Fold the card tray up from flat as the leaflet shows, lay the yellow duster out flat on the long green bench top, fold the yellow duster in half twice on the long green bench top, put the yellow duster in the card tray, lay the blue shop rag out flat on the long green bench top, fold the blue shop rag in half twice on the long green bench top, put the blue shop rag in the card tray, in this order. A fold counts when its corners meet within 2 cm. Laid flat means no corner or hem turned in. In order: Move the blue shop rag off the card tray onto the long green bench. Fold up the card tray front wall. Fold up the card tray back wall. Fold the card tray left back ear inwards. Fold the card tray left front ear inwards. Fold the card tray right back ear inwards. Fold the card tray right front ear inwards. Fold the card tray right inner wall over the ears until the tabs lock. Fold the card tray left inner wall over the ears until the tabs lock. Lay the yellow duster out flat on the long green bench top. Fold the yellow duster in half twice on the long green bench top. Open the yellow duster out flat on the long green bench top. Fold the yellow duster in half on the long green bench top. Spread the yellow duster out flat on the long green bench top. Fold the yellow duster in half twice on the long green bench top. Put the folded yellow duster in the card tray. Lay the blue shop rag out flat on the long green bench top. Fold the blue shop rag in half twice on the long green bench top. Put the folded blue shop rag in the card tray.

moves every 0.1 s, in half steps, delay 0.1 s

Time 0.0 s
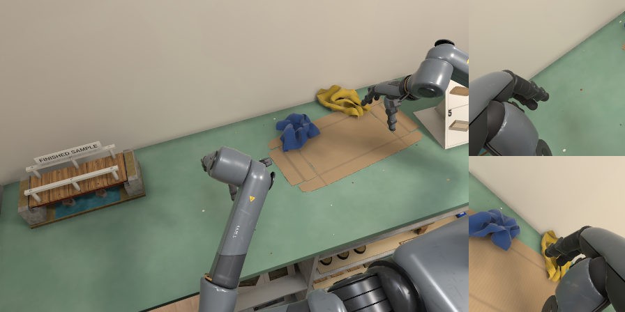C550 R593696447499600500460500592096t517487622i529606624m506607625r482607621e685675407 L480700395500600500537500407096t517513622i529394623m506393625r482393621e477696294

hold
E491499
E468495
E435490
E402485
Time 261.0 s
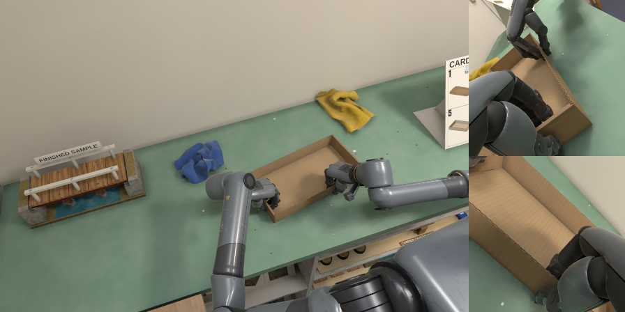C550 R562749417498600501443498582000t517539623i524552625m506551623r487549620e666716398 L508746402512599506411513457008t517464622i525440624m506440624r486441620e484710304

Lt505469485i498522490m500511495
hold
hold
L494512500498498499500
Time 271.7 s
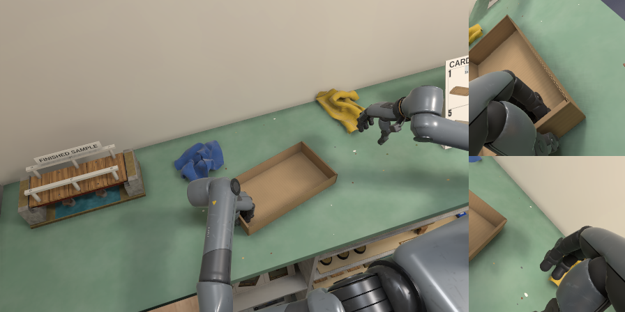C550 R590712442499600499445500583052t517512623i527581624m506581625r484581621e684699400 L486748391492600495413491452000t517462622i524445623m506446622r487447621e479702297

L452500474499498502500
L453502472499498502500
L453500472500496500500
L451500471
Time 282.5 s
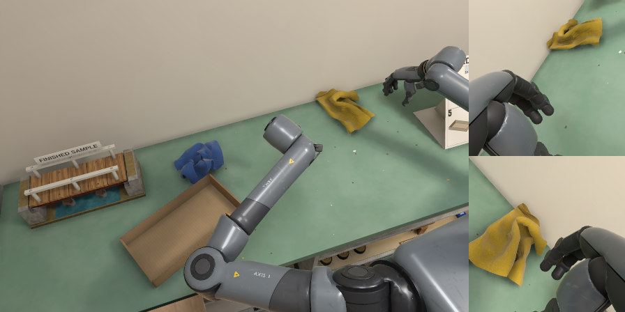C550 R622718488500600500445500584052t517512623i527581624m506581625r484581621e689693399 L526708423500600500477500403052t517487623i527419625m506419625r484419621e475684325

Lt500521499i502480499m500533463r503539466
Lt500519498i501484498m500524459r502533452
Li501491498m500512470r501517459
Lr500502481
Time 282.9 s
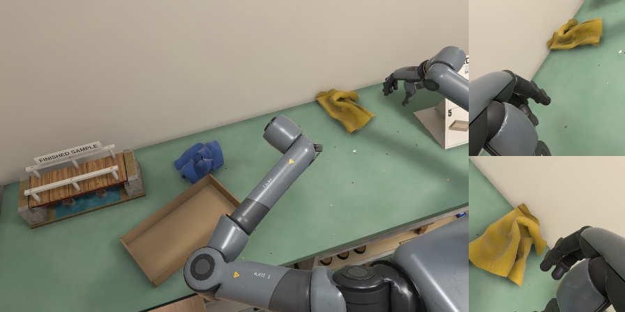C550 R622718488500600500445500584052t517512623i527581624m506581625r484581621e689693399 L526708423500600500477500403065t517507623i529398625m506453590r487457589e475684325

Lm500501495r500501494
Lm500500498r500500497
hold
hold
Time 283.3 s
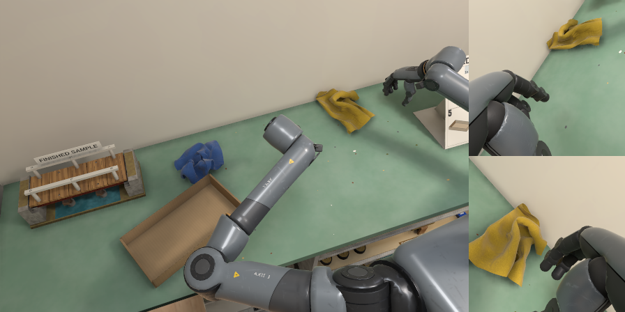C550 R622718488500600500445500584052t517512623i527581624m506581625r484581621e689693399 L526708423500600500477500403070t517512622i529395624m506456575r487460568e475684325

hold
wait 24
R505498493 L514504514501496498500t500492501i499506501
R509496484 L531510530500494496500t500487501i499512501
R512494477 L548516546500490494500t500484501i498515501
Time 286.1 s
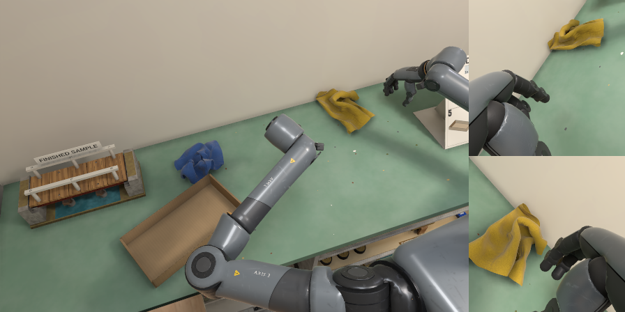C550 R623718487500600500445500584052t517512623i527581624m506581625r484581621e689693399 L528709425501600500479500402064t517508623i529399625m506456575r487460567e476684326

R515492474 L559520557501486492500t500486500i499512500
R516490472 L563524561503484493500t500486500i499512500
R514490471 L563522561503484493500t500486500i499511500
R515490469 L564522559503486493500t500488500i499512500e546514562
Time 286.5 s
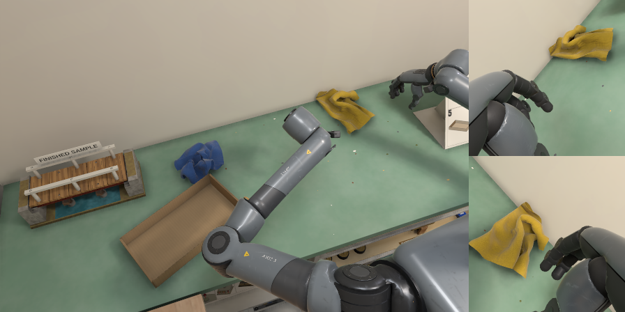C550 R626716481500600500445500584052t517512623i527581624m506581625r484581621e694692395 L540714437506600500489501401038t517490623i527416625m506456575r487460567e483689339

R515490469 L564522561503486493500t500496500i499506500
R515490469 L563522561504484491500t500499500i499505500
R515490469e524486478 L563522561504484491500i500504500
R517492470 L563522561503484493500t500498500
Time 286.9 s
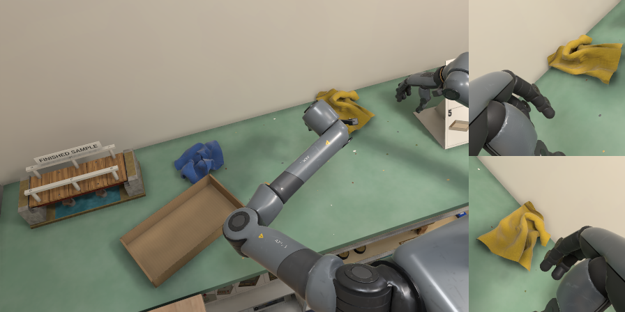C550 R629714475500600500445500584052t517512623i527581624m506581625r484581621e699691390 L554719450512599502500502400026t517483623i526425625m506456575r487460567e494693352

R517490470 L563522561503484493500i500503499
R514490471 L563522561504484491500t501489499i499512498m500500498r500500498
R514490471 L562524560503486493500t500499500i500501500m500500499r500499500
R515490469 L562528560502488494500i500497501m500500501r500500501
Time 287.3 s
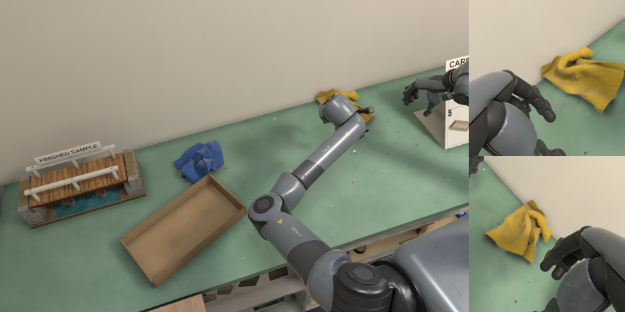C550 R632712468500600500445499584052t517512623i527581624m506581625r484581621e704689385 L568723464518598505512503401016t517477623i525433624m506456574r487460566e508694363

R515490469 L560532559502492494500m500500501r500500501e576490536
R517492470 L559540557t500502500
R515492469 L555544555503498499500
R513492473 L545552543
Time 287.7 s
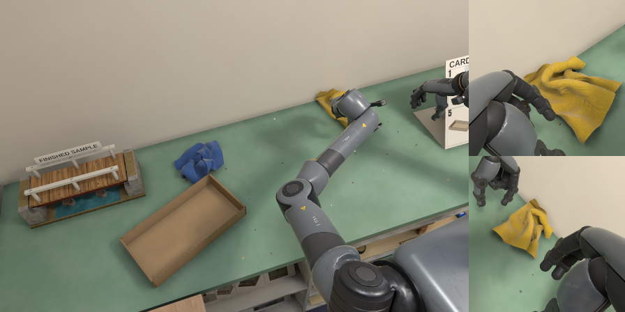C550 R636710462500600500445500584052t517512623i527581624m506581625r484581621e708688379 L581731476520598506516502401022t517480623i526427625m506456575r487460567e525692371

R512492477 L529556529
R508494482 L513550516
R504496486 L502538505e513502499
R501498492 L498522499
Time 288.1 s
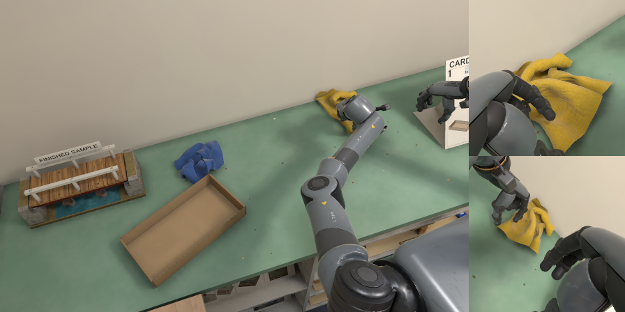C550 R638709457500600500445500584052t517512623i527581624m506581625r484581621e710689375 L587742482520598506516503401022t517481623i526427625m506456575r487460567e540692374

hold
hold
hold
L499504502
R500498500 L499508502e501494503
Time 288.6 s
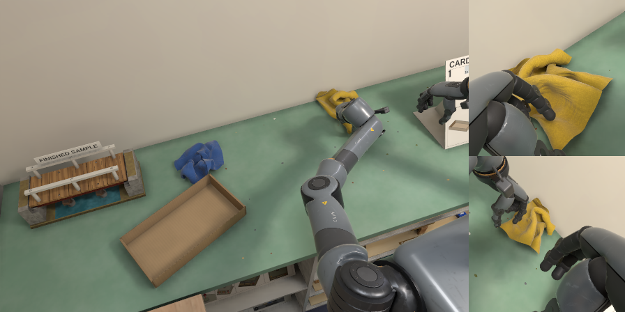C550 R638709457500600500445500584052t517512623i527581624m506581625r484581621e710690374 L587744482520598507517503401022t517481623i526427625m506456575r487460567e540692373

L502512501
L503514503e506494502
L504516502
L501512503e508494501
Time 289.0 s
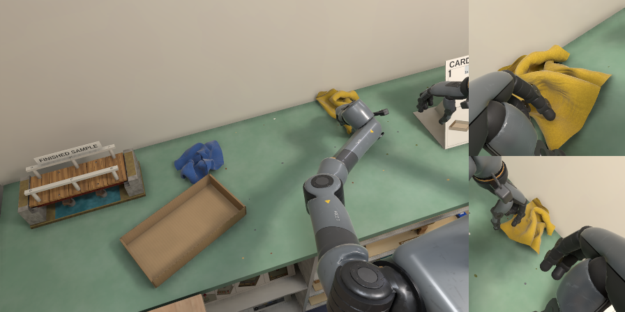C550 R638708457500600500445500584052t517512623i527581624m506581625r484581621e710690374 L587747482520598507517503401022t517481623i526427625m506456575r487460567e541691374

L502510501
L502508501e504492502
hold
hold
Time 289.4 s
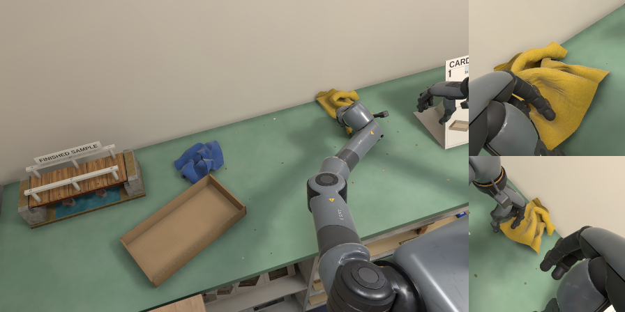C550 R638708456500600500445500584052t517512623i527581624m506581625r484581621e710689374 L588749482520598507517503401022t517481623i526427625m506456575r487460567e543690374

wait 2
L500500500
L500502500
L500504500
L500504500
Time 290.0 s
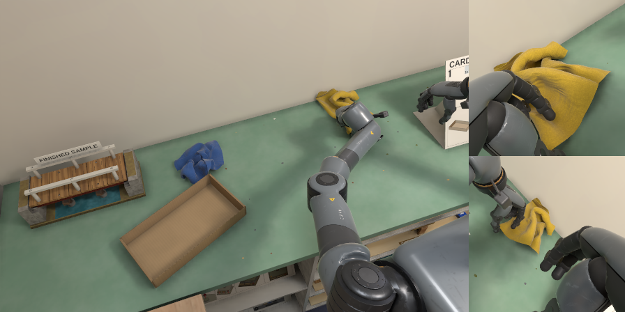C550 R638708457500600500445500584052t517512623i527581624m506581625r484581621e710690374 L587749483520598507517503401022t517481623i526427625m506456575r487460567e543690374

L502504501
L502506501
hold
Lt500499501
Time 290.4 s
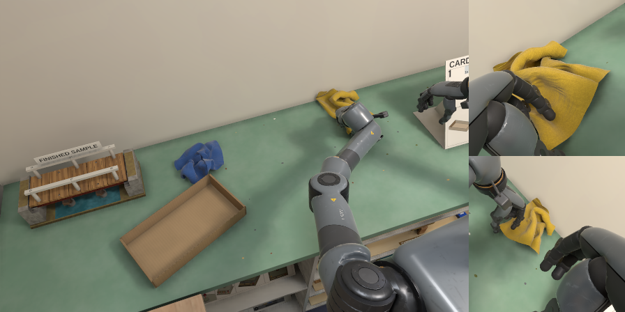C550 R638708456500600500445500584052t517512623i527581624m506581625r484581621e710689374 L588750483520598507517503401022t517481623i526427625m506456575r487460567e544690374

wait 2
L500506500t500495500i499506500
L500506500t500494500
L500504500i499506500
Lt500494500i499507500
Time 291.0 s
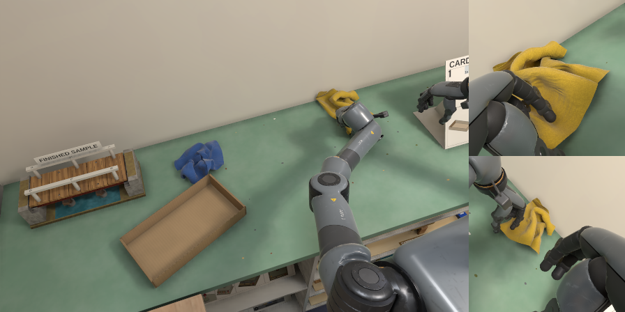C550 R638708456500600500445500584052t517512623i527581624m506581625r484581621e710690374 L588749482520598506517503401018t516479624i525431625m506456575r487460567e544690374

Lt500494500i499506500
Lt500494500i499507500
Lt500493499i499507499
Lt500493499i499507499
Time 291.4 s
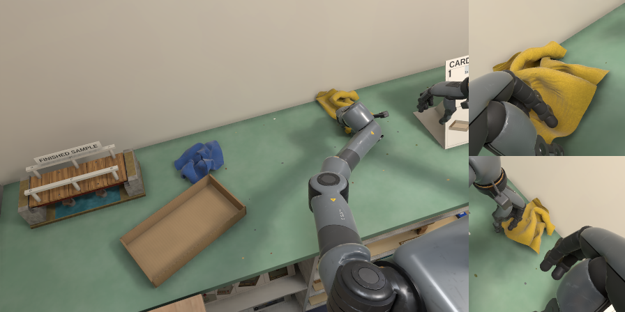C550 R638708456500600500445500584052t517512623i527581624m506581625r484581621e710690374 L588749482520598507517503401009t516473624i525439625m506456575r487460567e543690374

Lt500494500i499506500
Lt500495500i499505500
L500504500t500495500i499505500
Lt500494500i499506499
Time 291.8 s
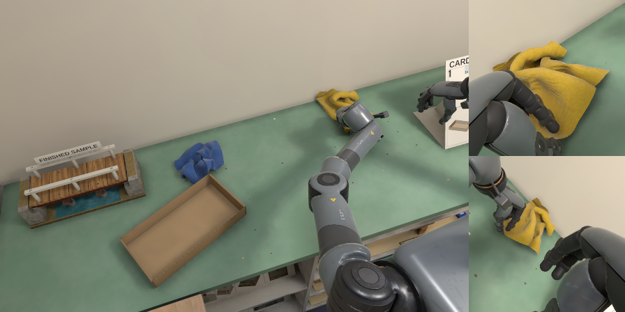C550 R638708456500600500445500584052t517512623i527581624m506581625r484581621e710690374 L588749482520598507517503401000t517467624i524446625m506456575r487460567e543690374

Lt500494500i499505499
Lt500494500i500504499
Lt501492499
Lt501491499
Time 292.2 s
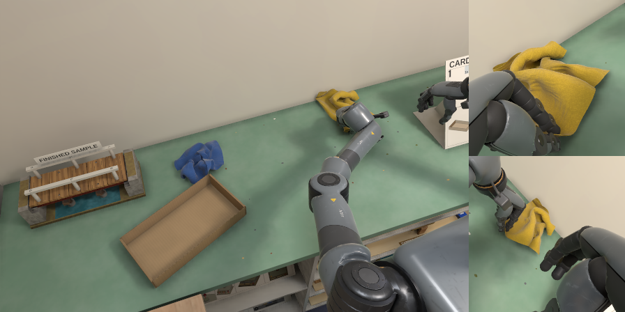C550 R638708456500600500445500584052t517512623i527581624m506581625r484581621e710690374 L588749482520598507517503401000t516463625i524450625m506456575r487460567e543690374

L497504501t501491498i500506498
Lt502482494i499516493m500500497r500500498
Lt503473488i498526486r500500497
Lt504471486i498528484m500500497
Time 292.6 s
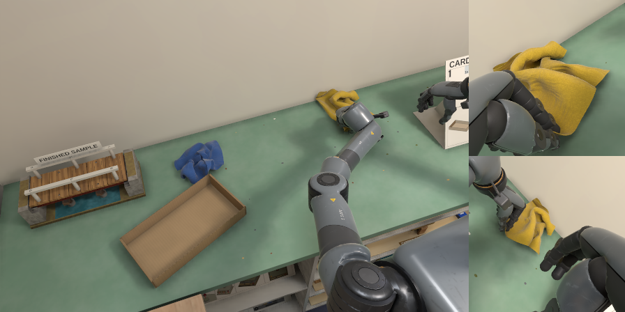C550 R638708456500600500445500584052t517512623i527581624m506581625r484581621e710690374 L588749482520598507517503401000t517460625i524450625m506456574r487460566e543690374

Lt504472487m500500497r500500497
Lm500500497r500500497
Lm500500497
L498496499i498526485m500500497r500500497
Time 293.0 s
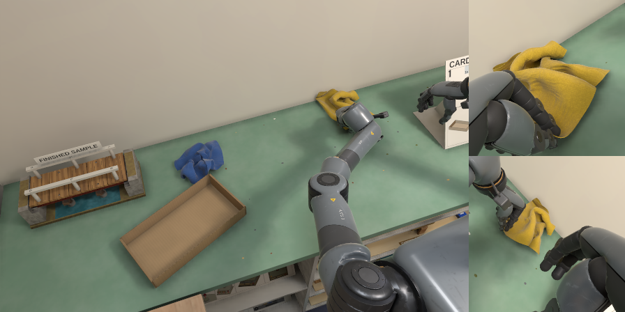C550 R638708456500600500445500584052t517512623i527581624m506581625r484581621e710690374 L588750483520598507517503401000t515458624i524451624m506456570r487460562e543690374

L497488497m500500497
L492476492t505476489i498523487m500500497r500500497
L488466486t507486495i499513494m500500497r500499497
L485462479499498502500t507491497i499508496m500500497
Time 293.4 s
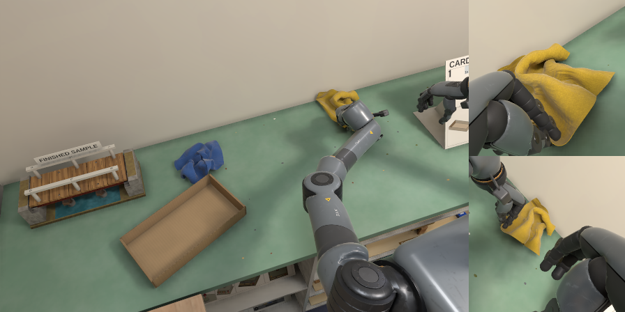C550 R638708457500600500445500584052t517512623i527581624m506581625r484581621e710690374 L587746481520598507517504401000t510454622i523456622m506456566r487460559e540690374

L478468474t508491497
L473478471499500502500t508487496i499511495m500499498r500499499
L472486469498500504500t509484494i499513493
L472490469t510481493i499515491r500499499
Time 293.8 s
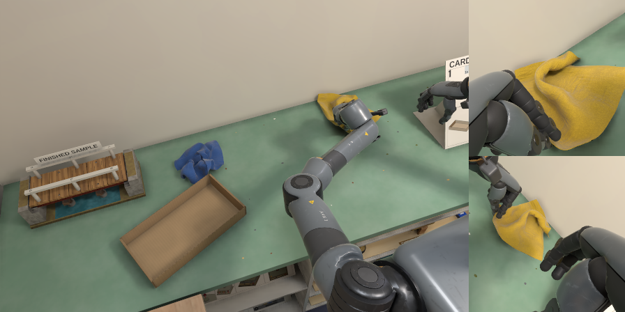C550 R638708457500600500445500584052t517512623i527581624m506581625r484581621e710690374 L582740476519598507518504402000t509456622i523457622m506455564r487458557e528689373

L470492468498500504500t510479492i499517490e453496487
L470492468498500504500t510477490i498518489
L470492468498500504500t510477490
L472494469497500503500i499518489
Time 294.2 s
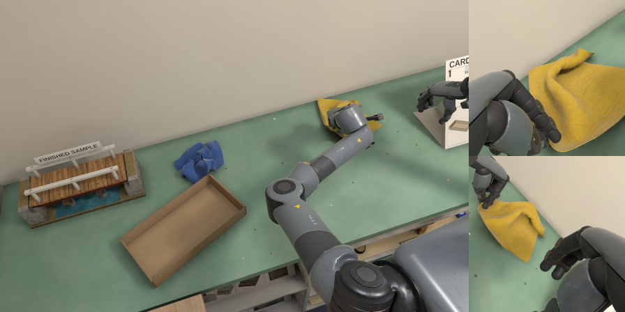C550 R638708457500600500445500584052t517512623i527581624m506581625r484581621e710689374 L575738469516599507518504402000t509454622i523459621m506454563r486457556e518689370

L473494471497500503500
L477496477t511482492i499515491
L484496482499500502500t510489497i500507496
L489498489t510493499i500504498
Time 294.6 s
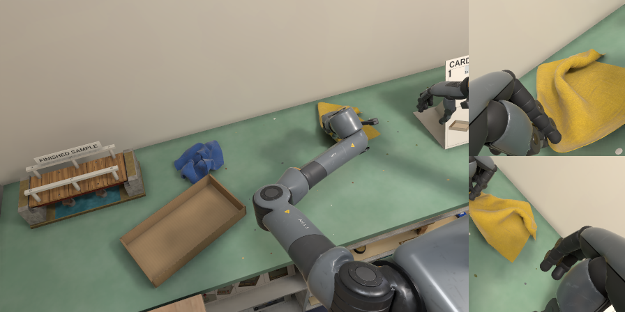C550 R638708457500600500445500584052t517512623i527581624m506581625r484581621e710690374 L570737463514599506518503402000t508453621i523460621m506454563r486457556e510690366

hold
hold
Lt509492498
hold
R494506504t500506500i499495500m500494500r500495500
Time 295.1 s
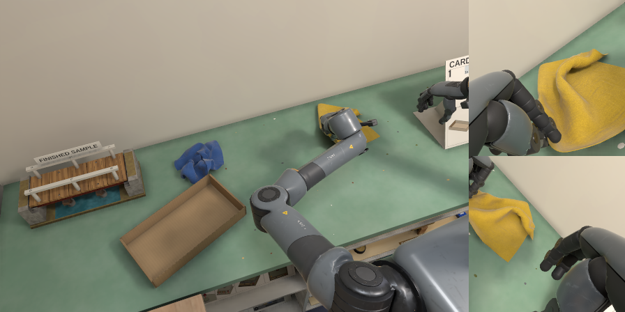C550 R638708457500600500445500584052t517512623i527581624m506581625r484581621e710690374 L569737462514599505518503402000t508453621i523459621m506454563r486457556e509690365

R479520513500498500500t500512500i499489500m500489500r501489500 Lm500501500
R463534526500494500500t500512500i499488500m500488500r501488500
R451546536500494500500t500502500i500499500m500499500r500495500 L500500500
R445552540502494501500t501514498i499493499m500496499r500496500
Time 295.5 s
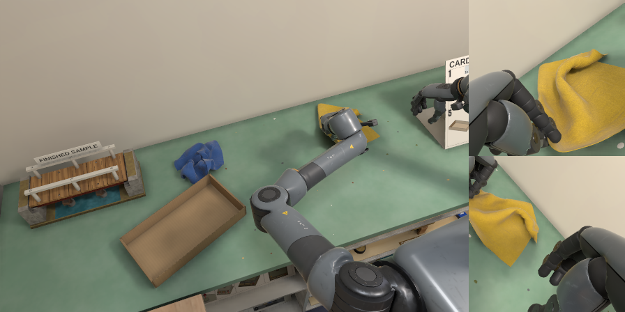C550 R633714460500600500443500582031t517523623i526570625m506570625r485570621e708689378 L569737462513599506518503402000t508453621i523459621m506454563r486457556e509690365

R442556541501492503500t500501500i500497500m500497500
R442556541501492503500t500502500
R442556541502492501500t500505499i500496500m500498500
R443560537502492501500t502520494i499489497m500495498
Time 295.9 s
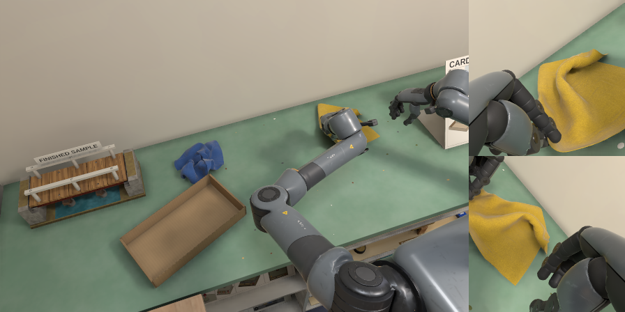C550 R620726469500600499439500579025t517526623i525567624m506568625r486568621e700694388 L569737462513599505518503402000t508453621i523459621m506454563r486457556e509690365

R448566531502494501500t500501500i500499500m500499500
R457570521502496501500t499493502i500504501m500501501
R469570511
R479562504
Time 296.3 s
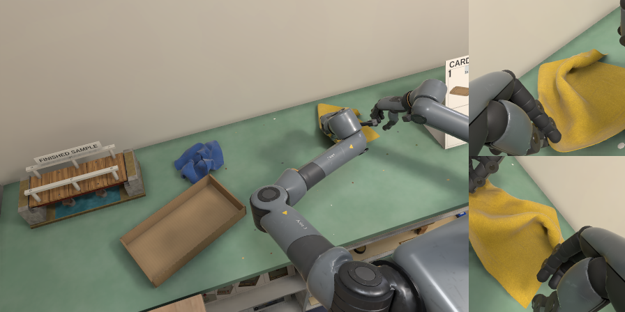C550 R610740476500600500436500576020t517530623i525565624m506567625r486568621e690701394 L569737462513599505518503402000t508453621i523459621m506454563r486457556e509690365

R487548501
R491530501
R496512500
hold
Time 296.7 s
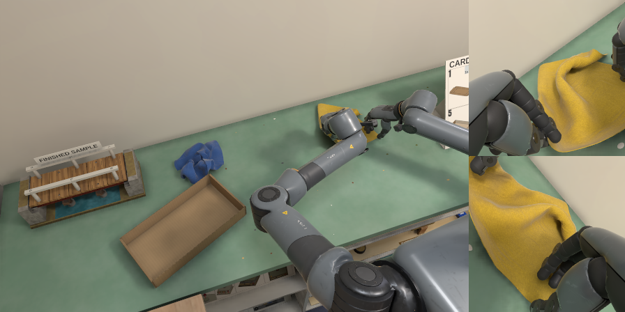C550 R608749476499600500436500577024t517526624i525567625m506567625r486568621e687706394 L569737462514599505518503402000t508453621i523459621m506454563r486457556e509690365

hold
hold
R500502500
R500504500
R500506500
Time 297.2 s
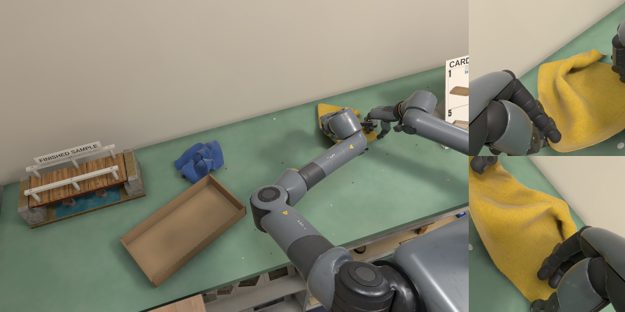C550 R608749476499600500436499577024t517526624i525567625m506567625r486568621e686706393 L569737462514599505518503402000t508453621i523459621m506454563r486457556e509690365

R500506500
R501506498
R501504498
R500506500
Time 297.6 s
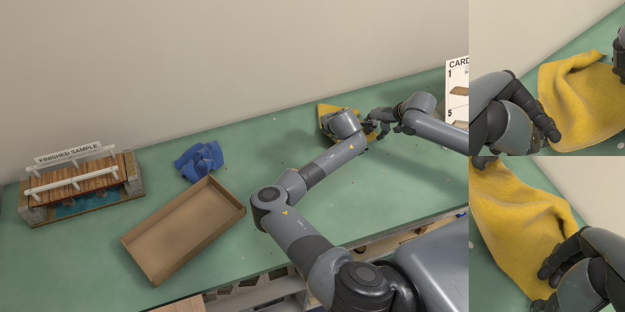C550 R608750476499600500436499577024t517526624i525567625m506567625r486568621e686707393 L569737462514599505518503402000t508453621i523459621m506454563r486457556e509690365

hold
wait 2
Rt500506500i500495500m500495500r500496500
hold
Ri499495500m500494500r500496500
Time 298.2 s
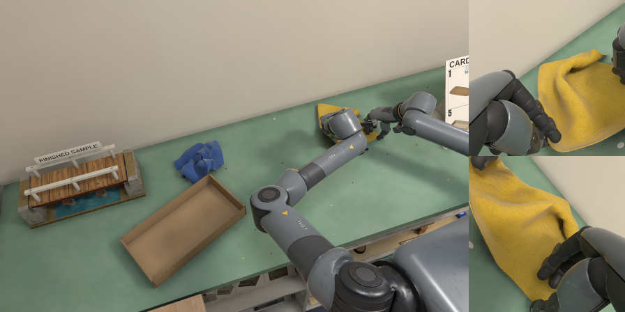C550 R608750476499600500436499577024t517526624i525566625m506567625r486567621e686707393 L569737462514599506518503402000t508453621i523459621m506454563r486457556e509690365

R500504500t500506500i499494500m500494500r500496500
Rt500506500i499495500m500494500r500496500
Rt500506500i499494500m500494500r500496500
R500506500t501507500i499494500m500494500r500496500
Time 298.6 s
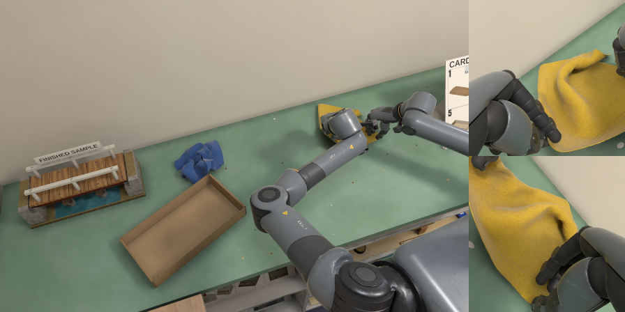C550 R608750476499600500436499577011t516532624i525559625m506559625r486562621e686707393 L569737462514599505518503402000t508453621i523459621m506454563r486457556e509690365

Rt501507499i499494499m500494499r500496500
Rt501508499i499493499m500494499r500496500
Rt500508499i499494499m500494499r500496500
R500504500m500495500r500496500
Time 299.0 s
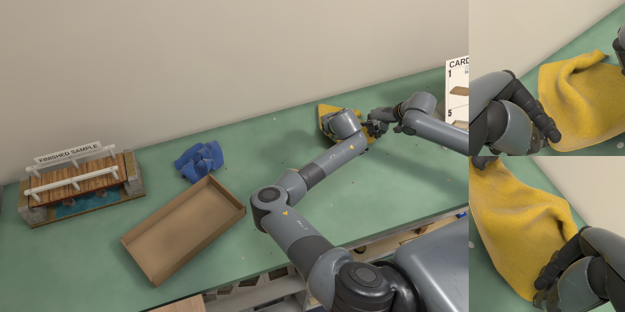C550 R608750476499600500436499577000t517537624i524552625m506552624r487557621e686707393 L569737462514599506518503402000t508453621i523459621m506454563r486457556e509690365

Rt500507499i500496499r500496500
Ri500499500m500499500r500495500
Rt502513496i499494498m500497498r501494500
R502506501t503523491i499488495m500494497
